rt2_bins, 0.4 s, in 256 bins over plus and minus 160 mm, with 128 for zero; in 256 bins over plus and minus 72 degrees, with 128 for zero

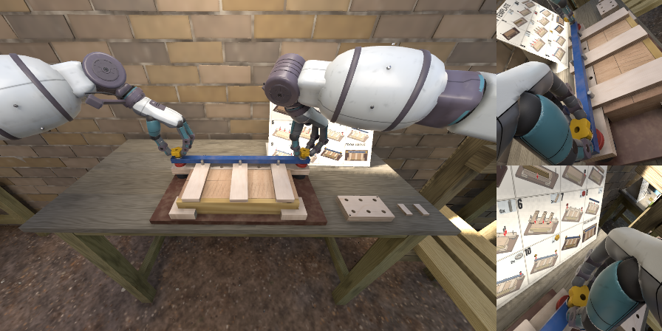R 765 -98 128, 2 0 -100, 48 -88 1, 27, tips 20 33 153, 30 81 154, 5 80 154. L 698 327 129, 0 0 -100, -35 94 0, 28, tips 23 -35 153, 31 -84 154, 5 -83 154. Camera 264 13 420, 79 12 -60, 15 -99 0

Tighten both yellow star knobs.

0 128 128 128 128 128 128 152 129 118 128 128 139 128 128 139 128 128 128 128 128 128 128 148 127 140 128 127 117 128 128 118 128
